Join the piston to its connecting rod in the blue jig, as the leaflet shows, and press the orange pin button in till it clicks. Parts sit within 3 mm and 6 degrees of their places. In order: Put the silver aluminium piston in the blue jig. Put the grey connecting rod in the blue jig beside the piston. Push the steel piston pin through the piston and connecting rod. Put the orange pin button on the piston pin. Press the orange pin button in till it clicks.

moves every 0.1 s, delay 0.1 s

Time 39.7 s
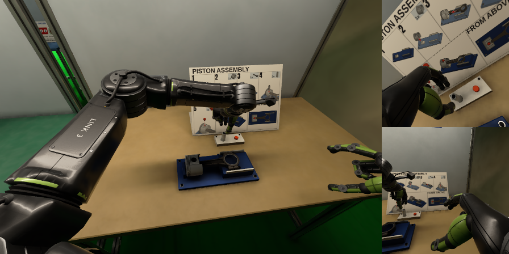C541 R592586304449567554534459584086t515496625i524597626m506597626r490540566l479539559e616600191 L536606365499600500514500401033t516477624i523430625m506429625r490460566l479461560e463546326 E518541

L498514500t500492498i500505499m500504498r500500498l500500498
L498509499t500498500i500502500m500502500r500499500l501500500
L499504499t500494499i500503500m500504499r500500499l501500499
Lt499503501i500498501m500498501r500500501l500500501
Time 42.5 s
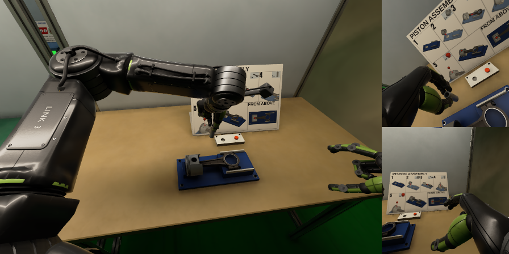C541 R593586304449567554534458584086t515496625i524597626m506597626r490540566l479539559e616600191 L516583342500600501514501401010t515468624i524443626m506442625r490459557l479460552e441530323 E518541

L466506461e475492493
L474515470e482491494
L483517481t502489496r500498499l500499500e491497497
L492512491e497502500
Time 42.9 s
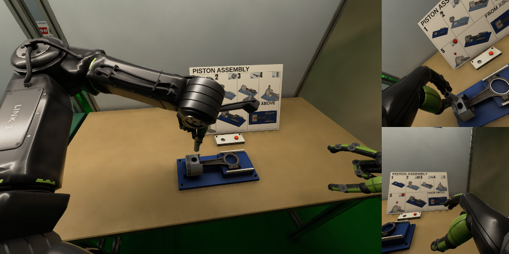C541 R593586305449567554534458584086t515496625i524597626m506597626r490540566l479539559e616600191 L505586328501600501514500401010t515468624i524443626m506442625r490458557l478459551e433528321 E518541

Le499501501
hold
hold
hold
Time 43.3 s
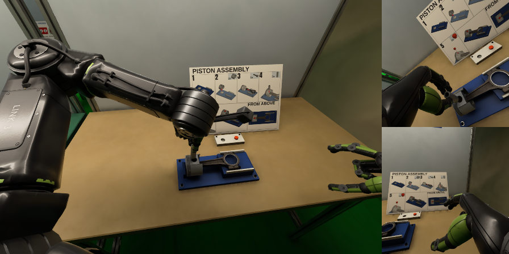C541 R593586304449567554534458584086t515496625i524597626m506597626r490540566l479539559e616600191 L503588327501600500514500401010t515468624i524443626m506442625r490457556l478458551e433529321 E518541

L499501499501500499500
L499504498502500498500
L499505498502500498500
L499505499503500497500
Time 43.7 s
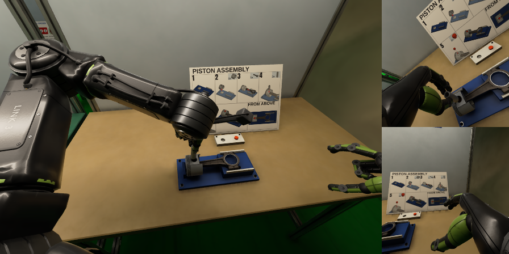C541 R593586304449567554534459584086t515496625i524597626m506597626r490540566l479539559e616600191 L504590326502600502514501401010t515468624i524443626m506442625r490457556l478458551e433530322 E518541

L499504499503500497500
L499504499
L499505499
L498505500
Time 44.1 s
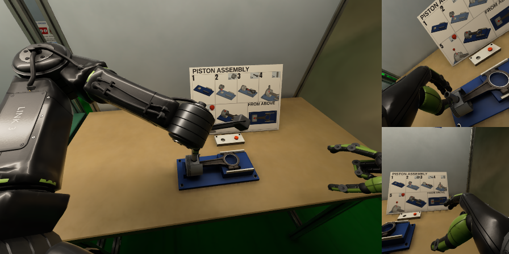C541 R593586304449567554534458584086t515496625i524597626m506597626r490540566l479539559e616600191 L504592326505600505514504401010t515468624i524443626m506442625r490457556l478458551e433531322 E518541

L498505500
L499505500
L499505499
L499504499
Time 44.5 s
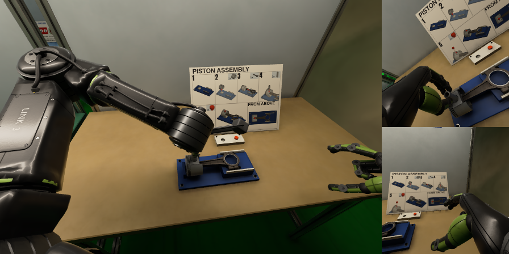C541 R593586304449567554534458584086t515496625i524597626m506597626r490540566l479539559e616600191 L504595326505600504514504401010t515468624i524443626m506442625r490457556l478458551e433533323 E518541

L499504499
L499505499t502490497i499508497m500504498
L499505499
L499505499
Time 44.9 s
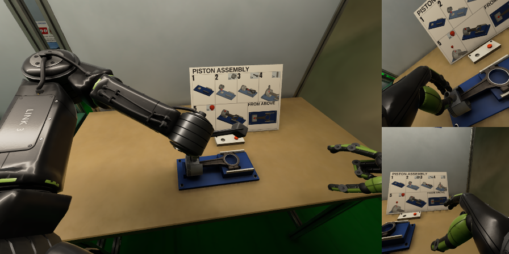C541 R593586304449567554534458584086t515496625i524597626m506597626r490540566l479539559e616600191 L504597326505600504514504401010t515468624i524444626m506442625r490457556l478458551e434534323 E518541

L499504500
L499504500
L498505499
L499506499
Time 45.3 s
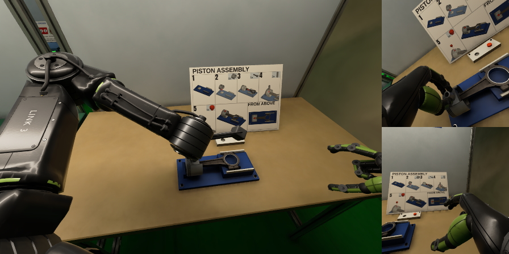C541 R593586305449567554534458584086t515496625i524597626m506597626r490540566l479539559e616600191 L504600327505600505514504401010t515468624i525444626m507442625r490457556l478458551e434536324 E518541

L499505499
L499504499
L499502499t503489497
hold
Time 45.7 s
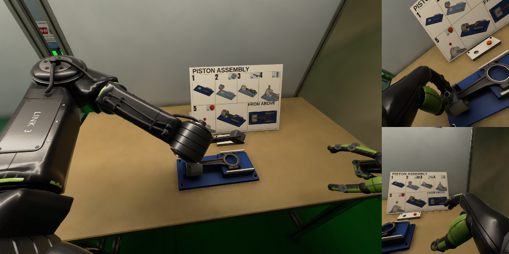C541 R593586304449567554534459584086t515496625i524597626m506597626r490540566l479539559e616600191 L504602326505600505514504401010t515468624i525444626m507442625r490457556l478458551e435537324 E518541

hold
Lt502492498i498505498m500503499
Lt500498500i499502500m500501500
Lt500501500i500499500m500499500
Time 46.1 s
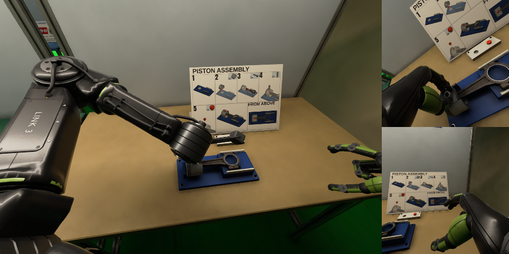C541 R593586304449567554534459584086t515496625i524597626m506597626r490540566l479539559e616600191 L504602326505600505514504401010t515468624i524444626m507442625r490457556l478458551e435537324 E518541

Lt500503500i500497500m500497500
Lt500505499i500494499m500494499
Lt500505500i500490499m500493500r500500503l500500503
Lt500501500i500493500m500496500r500501504l501502505
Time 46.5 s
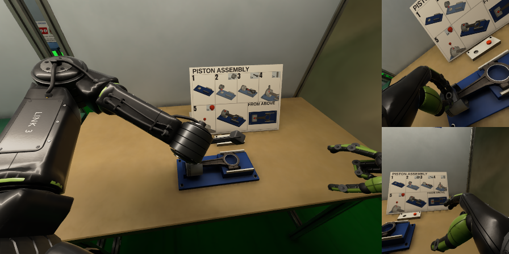C541 R593586304449567554534458584086t515496625i524597626m506597626r490540566l479539559e616600191 L504602326505600504514504401019t515472624i524439625m507437625r490457556l478458551e435537324 E518541

Lr500502507l500501503
Li499500500r500501504l501502504
L498495500r500500503l501501504
L498490500r500500502l501501503e499492497
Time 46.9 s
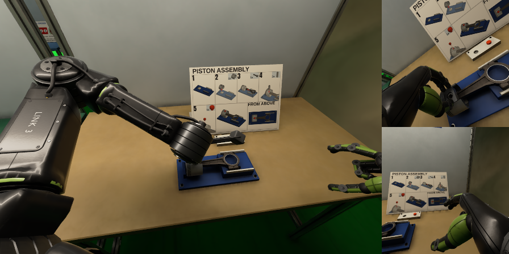C541 R593586304449567554534458584086t515496625i524597626m506597626r490540566l479539559e616600191 L504602326505600504514504401023t515472624i524434625m507434625r490459563l478460557e434537324 E518541

L499485499r500500502l500500502e499489496
L499483499e498489496
L499485499r500501501
L499489500r500501501
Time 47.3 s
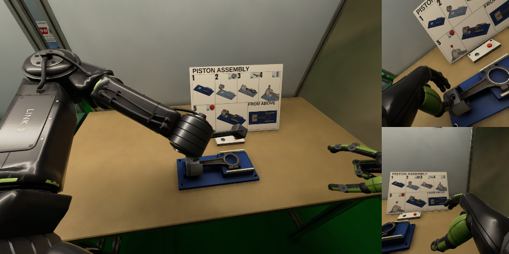C541 R593586305449567554534458584086t515496625i524597626m506597626r490540566l479539559e616600191 L504596326505600505514504401023t515472624i523434625m507434625r490458565l478461559e433532323 E518541

hold
hold
hold
hold
hold
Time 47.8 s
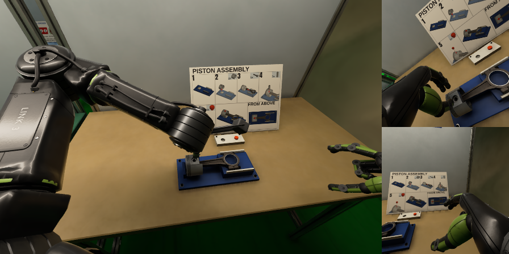C541 R593586304449567554534459584086t515496625i524597626m506597626r490540566l479539559e616600191 L504594326505600504514504401023t515472624i523434625m507434625r490459565l478461559e433532323 E518541

Lt500505502i500493502m499504497
Lt500518503i498480503m498517484
Lt500530501i496471501m499522467
Lt500532498i493470497m501515462
Lt500523496i494480496m501505471
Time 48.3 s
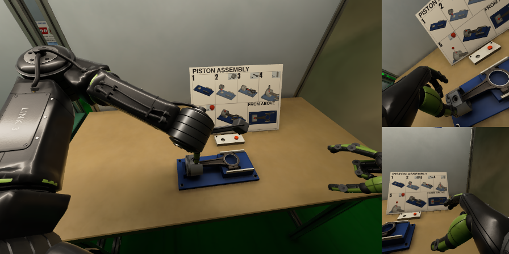C541 R593586304449567554534458584086t515496625i524597626m506597626r490540566l479539559e616600191 L504594326505600504514504401055t515500626i519404627m505456592r490459565l478461559e433532323 E518541

Li496490497m501501486
Lm500501494
Lm500500495
Lt500496501i499502501
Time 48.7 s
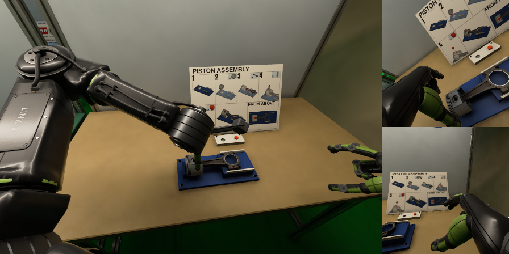C541 R593586304449567554534458584086t515496625i524597626m506597626r490540566l479539559e616600191 L504594326505600504514504401071t515512623i516395624m506457577r490459565l478461559e433532323 E518541

L505497505501502500500t500485501i499511502
L515494514501505500500t500484499i499511501
L528498524500509501500t500487496i500513497
L538505533499512501500t500490490i500511491
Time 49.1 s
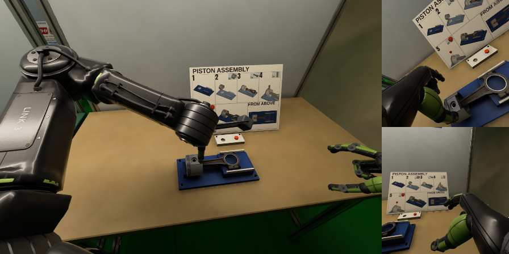C541 R593586305449567554534458584086t515496625i524597626m506597626r490540566l479539559e616600191 L511593332504600505507504400048t515495623i515408625m506457574r490459565l478461559e436532324 E518541

L544513539499514501500t501489485i501514483e526509506
L546517541500515501500t501490487i501511486
L546520541501516501500t501488492i501510492
L546521540501515501500i502510498
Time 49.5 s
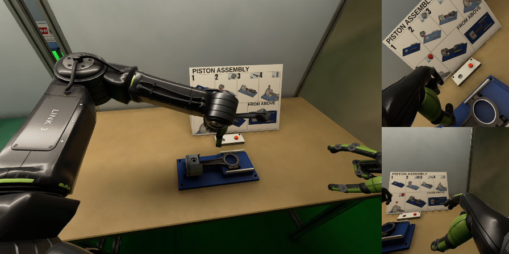C541 R593586304449567554534459584086t515496625i524597626m506597626r490540566l479539559e616600191 L530600350502600503485503401026t516482608i516425608m506457574r490459565l478461559e448538326 E518541

L543524539501514501500i501506500
L540527535500513500500t500499500i500504500e536523501
L531526528500511500500i500501500e529521499
L521521519501508499500e521516498
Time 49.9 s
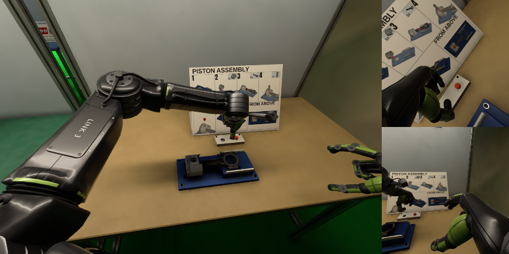C541 R592586304449567554534459584086t515496625i524597626m506597626r490540566l479539559e616600191 L547612364500600502466501406018t516477607i517431608m506457574r490459565l478461559e463548326 E518541

L511512510501504499500t500501499i500502499e513512499
L503503503t500500499i500501500e504504499
Lt500498499i500502499
Lt501496499i501504499m500500498r500500499l501500499
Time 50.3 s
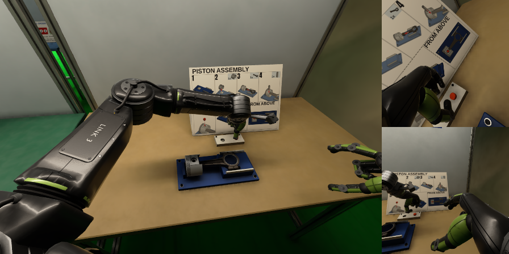C541 R592585304448567554534459584086t515496625i524597626m506597626r490540566l479539559e616600191 L550614367500600502463502407017t516476606i517432608m506457574r490459565l478461559e466549326 E518541

L499498500t501494499i501505498m500500497r500500497l501500497
Lt501499501i500498501m500500501r500500501l500500501
L499502500t500501501m500500502
L499508500r500500502l500500502
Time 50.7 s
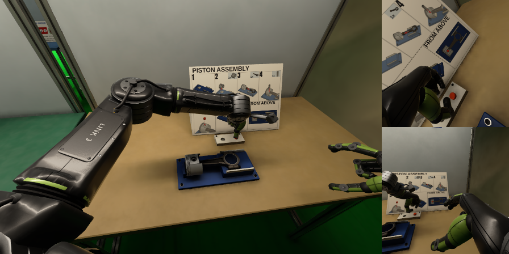C541 R592585304449567554534458584086t515496625i524597626m506597626r490540566l479539559e616600191 L550615367501600502463502407013t517473606i518433608m506457574r490460566l479461559e466549326 E518541

L499514500
L499517500
L500515500
L499512500
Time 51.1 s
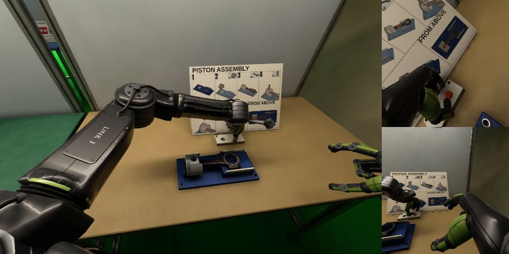C541 R592585304449567554534459584086t515496625i524597626m506597626r490540566l479539559e616600191 L550622368500600502463502407015t517474606i517432608m506457574r490459566l479461560e467554326 E518541

L499507499
hold
L499500499
hold
hold
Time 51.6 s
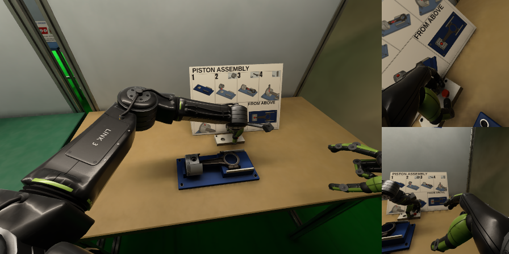C541 R592585304449567554534458584086t515496625i524597626m506597626r490540566l479539559e616600191 L550623368501600503463503407015t517474606i517432608m506457574r490459566l479461560e467555326 E518541

Lt500495500i500505500
hold
Li500505500
Li501505500
Li500501500
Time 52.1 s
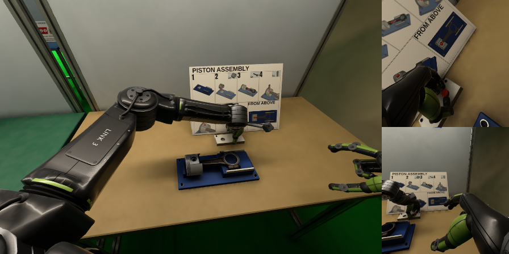C541 R592585304449567554534459584086t515496625i524597626m506597626r490540566l479539559e616600191 L550623368501600503463503407008t517470606i518436608m506457574r490459566l479461560e467555326 E518541

Lt500502499i500502499
Lt500499499i500504498m500500497r500500498l500500498
Li501505498r500500497l501500497
Lt501497499i501504499m500500497r500500497
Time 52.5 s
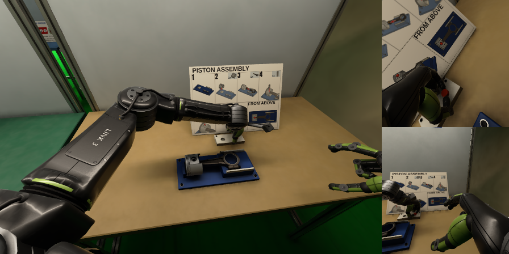C541 R592585304449567554534458584086t515496625i524597626m506597626r490540566l479539559e616600191 L550624368501600502463502407007t517470605i518439607m506457572r490459564l479461558e467555326 E518541

Lt501498500i500502500m500500497r500500497l501499497
L499497500m500500497r500500497
L499491500m500500497
L497483497m500499498r500499498l500500499
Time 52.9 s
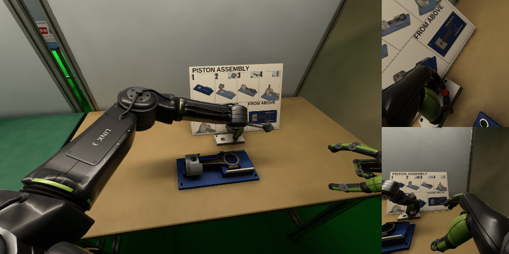C541 R592585304449567554534459584086t515496625i524597626m506597626r490540566l479539559e616600191 L550623368501600502463502407005t518468606i518439607m506457568r490459561l479460555e467554326 E518541

L490474491500498500500m500499500r500499499
L481467485500495500500e484476502
L473463478500492500500e477471501
L467462472500490500500e474470499
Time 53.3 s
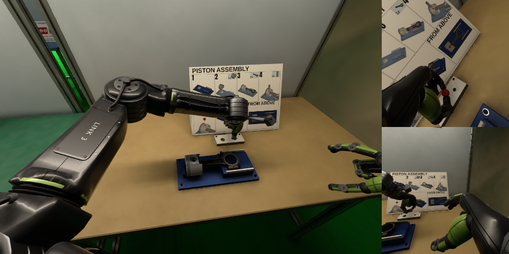C541 R592586304449567554534458584086t515496625i524597626m506597626r490540566l479539559e616600191 L543611362501600503469503405006t518468606i518439608m506456568r490459560l479460555e459546327 E518541

L463466469500489501500t499499499i500503498m500500499
L461471467500488501500t499498499i501504498r499500499l500499499
L458478465500487500500m500500498r499499498
L456483464499486500500t500497499i501504499m500500497l500499498
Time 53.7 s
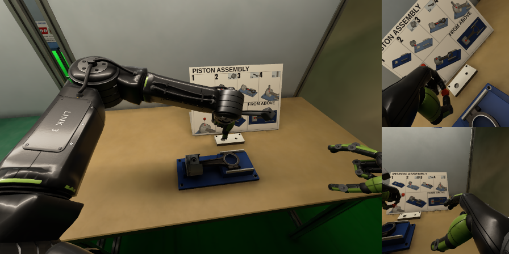C541 R593585304448567554534458584086t515496625i524597626m506597626r490540566l479539559e616600191 L528598348501600504486504401005t517468606i518439607m506456567r490459559l478459554e447536326 E518541

L456483463499486501500r500499498l500499498e477484494
L457487464500487501500t500497499i501506498m500499498r500499498e480484493
L460501466500488501500m500499498r500499498l500500499
L465515470499489501500
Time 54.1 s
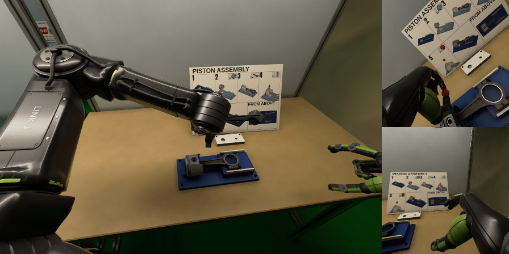C541 R593586305449567554534458584086t515496625i524597626m506597626r490540566l479539559e616600191 L510594333500600504505504400005t517468606i519440608m506455564r490457557l478458552e438532324 E518541

L474519479499492501500
L483517487499495501500
L492510494i500505498l500500499
L497503498500499500500t500499499i500503499m500500501l501500500
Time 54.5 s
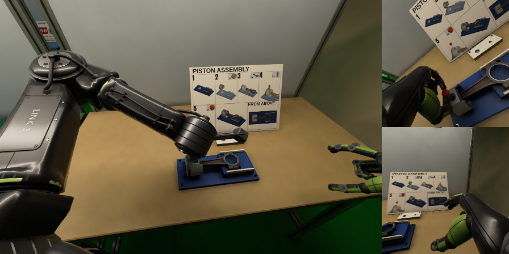C541 R593586304449567554534459584086t515496625i524597626m506597626r490540566l479539559e616600191 L503601327499600503514503401005t517468606i518440608m506455563r490457556l478458551e436535324 E518541

Lm500501503r500501502l501501501
Lr500501503l501501502
Lm500501503r500501503l501501503
L499502499
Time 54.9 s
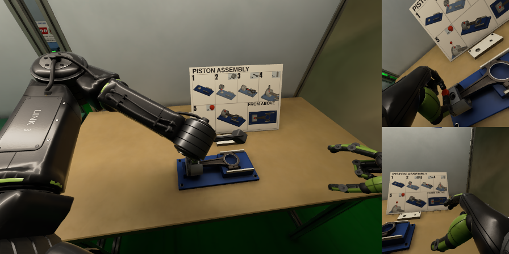C541 R593586305449567554534458584086t515496625i524597626m506597626r490540566l479539559e616600191 L503601327499600503514504401005t517468606i518440608m506456566r490458559l479460553e436535324 E518541

L499504499
L499505499499500500500
L499505499
L499505499
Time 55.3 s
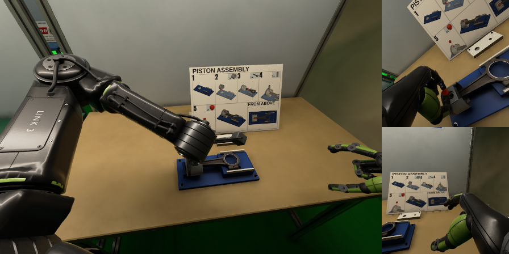C541 R593586304449567554534458584086t515496625i524597626m506597626r490540566l479539559e616600191 L503603326499600502514503401005t517468606i518440608m506456567r490458560l479460554e436536325 E518541

L499505499
L499505499500500501500
L499505499
L499504500
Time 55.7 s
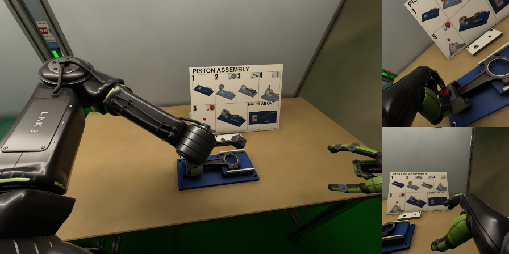C541 R593586304449567554534458584086t515496625i524597626m506597626r490540566l479539559e616600191 L503606326498600502514503401005t517468606i518440608m506456567r490458560l479460554e437538325 E518541

L499503500
L499503500
L499502500
L498501499
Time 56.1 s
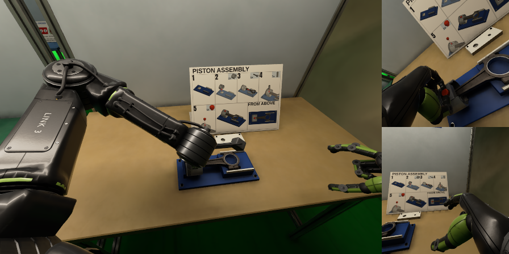C541 R593586304449567554534458584086t515496625i524597626m506597626r490540566l479539559e616600191 L503607326498600503514503401005t517468606i518440608m506456567r490458560l479460554e438539325 E518541

hold
hold
Li501504498m500500501r500500501
Li501502499
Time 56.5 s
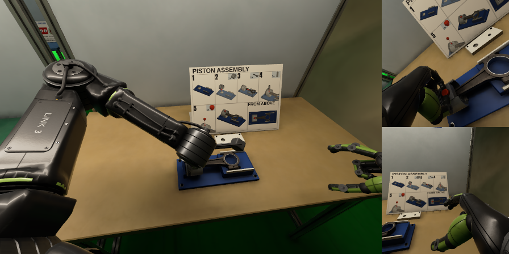C541 R593586304449567554534458584086t515496625i524597626m506597626r490540566l479539559e616600191 L503607326498600503514503401005t517468606i518440608m506456567r490458560l479460554e438539325 E518541

Lt500501500i500499500m500500499r500500499
Lt500503500i499498500m500500499r500500499
L499500500t500505502i499496500
Lt500507501i499493500m500500502r500500502l500500501e500498500
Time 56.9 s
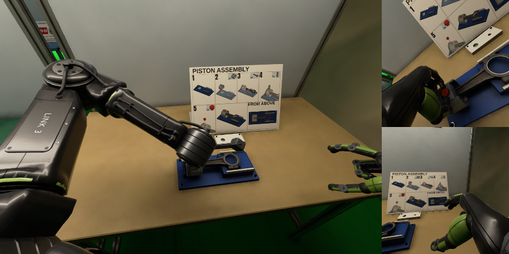C541 R593586305449567554534458584086t515496625i524597626m506597626r490540566l479539559e616600191 L503607326498600503514503401008t517470606i518438607m506456567r490458560l479460554e438539325 E518541

Li499493500m500500505l500501502
Lt499506501i499496500m500500506r500500503l500502503
Lt499504500i500499500m500500505
L499498499t500501500m500500503r500501504l500500503
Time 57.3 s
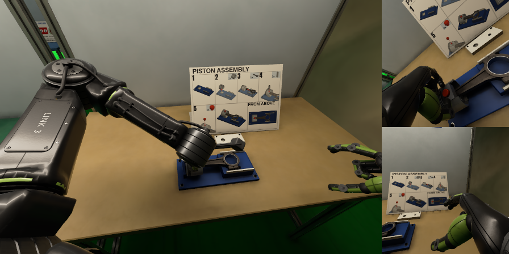C541 R593586305449567554534458584086t515496625i524597626m506597626r490540566l479539559e616600191 L503608326498600502514503401017t517476606i517431607m506456573r490458563l478462557e438538325 E518541

L499494499t500497499i500503499m500500501r500501502l500499501
L499491496t501494499i501505499m500500497r500500498l501499498
L499491492r500500497
L499494490t500502501i500499501m500500501r500501502l500500502
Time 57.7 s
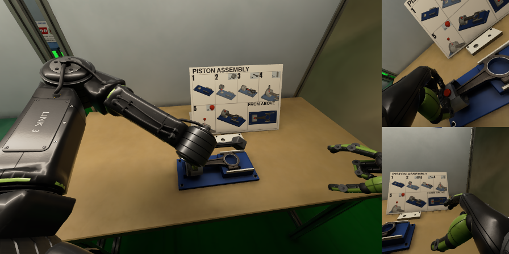C541 R593586304449567554534459584086t515496625i524597626m506597626r490540566l479539559e616600191 L503605325498600503514503401010t517471605i518435607m506456571r490459562l479461557e438537325 E518541

L499497490t499502501m500500503r500501503l500500502
L499499493r500500502
Lr500500501l500500501
hold
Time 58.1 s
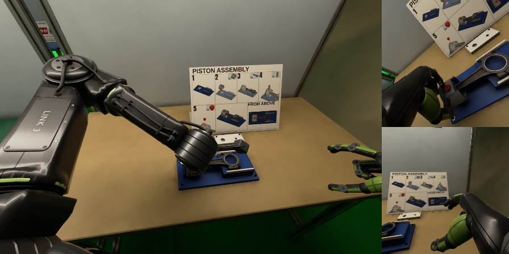C541 R593586304449567554534458584086t515496625i524597626m506597626r490540566l479539559e616600191 L503604322498600502514503401014t517473606i518433608m506456574r490460566l478461559e439537325 E518541

Lt501500500
hold
L498500499
L498502499
L498504499
L498504499
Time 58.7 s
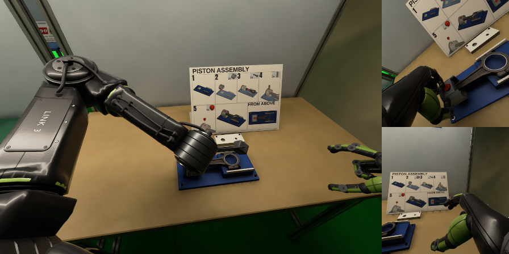C541 R593586305449567554534458584086t515496625i524597626m506597626r490540566l479539559e616600191 L503606322498600502514503401014t518473606i518433608m506456574r490460566l478461560e439537325 E518541

L498504499
L498504500
L499504499
Li499499502
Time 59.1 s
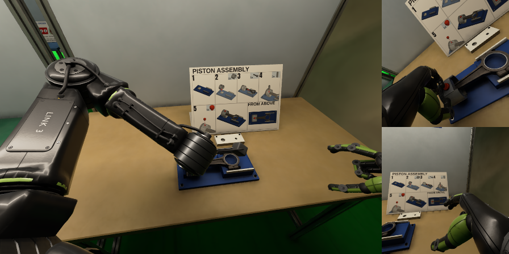C541 R593586305449567554534458584086t515496625i524597626m506597626r490540566l479539559e616600191 L503606322498600503514503401013t518473606i518434606m506456574r490460566l478461560e440538326 E518541

L499503499i499498502
hold
Li499498503
L498504499
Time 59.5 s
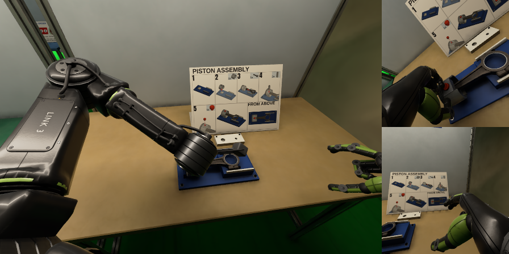C541 R593586305449567554534458584086t515496625i524597626m506597626r490540566l479539559e616600191 L503606322498600503514503401013t518473606i517433606m506456574r490460566l478461560e440538326 E518541

L498505499
L498506499i499498503
Li499497503
Li499497504
hold
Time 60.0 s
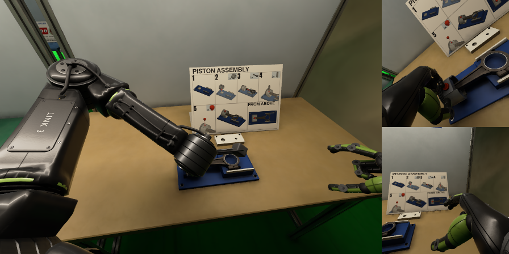C541 R593586305449567554534458584086t515496625i524597626m506597626r490540566l479539559e616600192 L503607322499600504514504401014t518473606i517433606m506456574r490460566l478461560e440538326 E518541

hold
L499496499500500500500t498510502i497484504e501494499
L498486498t498515510i496469516e498488497
L497475500t499521516i497461513e493484495
L494467501t500529514i501475508e488482492
